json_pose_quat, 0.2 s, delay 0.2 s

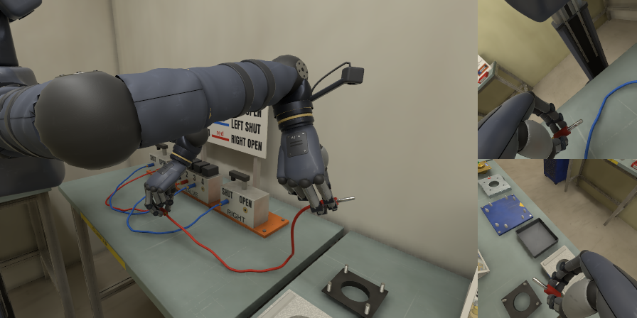R 497 -575 251, 52 -7 -85, -71 -59 -38, 8, tips 15 34 124, 24 57 125, 7 58 126, -10 43 56, -22 42 51. L 334 -183 103, 2 0 -100, 100 9 2, 8, tips 15 -34 124, 24 -57 125, 6 -57 125, -10 -42 56, -22 -42 51. Base. Camera 126 -841 465, 54 78 -31, 82 -57 1
{"right": {"position": [0.497, -0.575, 0.251], "rotation": [0.091, -0.853, 0.446, -0.255], "gripper": 0.008, "thumb": [0.015, 0.034, 0.124], "index": [0.024, 0.057, 0.125], "middle": [0.007, 0.058, 0.126], "ring": [-0.010, 0.043, 0.056], "little": [-0.022, 0.042, 0.051]}, "left": {"position": [0.334, -0.183, 0.103], "rotation": [0.008, 0.675, 0.737, 0.008], "gripper": 0.008, "thumb": [0.015, -0.034, 0.124], "index": [0.024, -0.057, 0.125], "middle": [0.006, -0.057, 0.125], "ring": [-0.010, -0.042, 0.056], "little": [-0.022, -0.042, 0.051]}, "base": [0.000, 0.000, 0.000]}

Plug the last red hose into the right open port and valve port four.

{"right": {"position": [0.467, -0.510, 0.228], "rotation": [0.150, -0.901, 0.355, -0.198], "gripper": 0.000, "thumb": [0.017, 0.054, 0.116], "index": [0.022, 0.048, 0.122], "middle": [0.005, 0.047, 0.121], "little": [-0.022, 0.041, 0.051]}, "left": {"position": [0.345, -0.160, 0.132], "rotation": [0.013, 0.774, 0.633, 0.014], "gripper": 0.000, "thumb": [0.017, -0.055, 0.116], "index": [0.022, -0.046, 0.121], "middle": [0.005, -0.047, 0.120], "ring": [-0.010, -0.042, 0.057], "little": [-0.021, -0.041, 0.051]}}
